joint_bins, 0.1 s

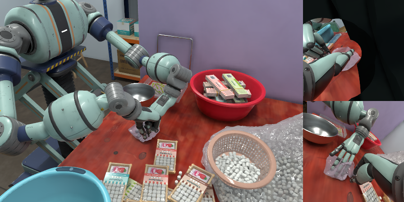R joints 51 44 -41 97 75 -76 -20, 572 -200 49, 0 -1 -100, 54 84 -1, 0, tips 13 41 125, 16 52 126, 6 45 63, -10 43 56. L joints 61 -6 -42 50 67 -96 -71, 563 -76 -3, -2 8 -100, 40 91 6, 28, tips 55 -104 75, 26 -141 100, 4 -153 102, -18 -145 97. Torso joints 228. Camera 816 -736 575, -32 77 -55, 92 39 0

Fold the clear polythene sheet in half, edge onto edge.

128 128 128 128 128 128 128 0 128 128 128 128 128 128 128 128 128 128 128 128 128 128 128 128 128 128 128 66 128 128 128 128 128 128 128 128 128 128 128 128 128
